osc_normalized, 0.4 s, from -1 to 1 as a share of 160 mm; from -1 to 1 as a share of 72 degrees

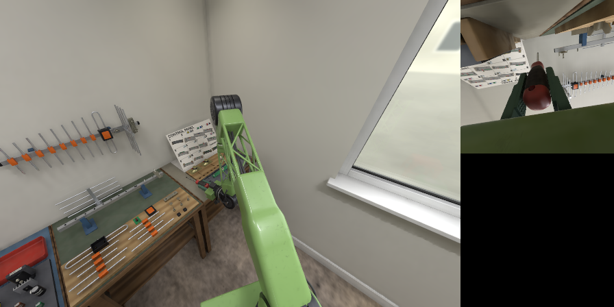R 738 153 62, 78 62 -12, -63 77 -7, 33. Base. Camera 26 170 760, 79 -23 -56, -28 -96 0

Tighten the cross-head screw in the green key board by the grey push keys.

[0.079, -0.205, 0.198, -0.167, 0.034, 0.123, 1.00, 0.000, 0.000, 0.000]
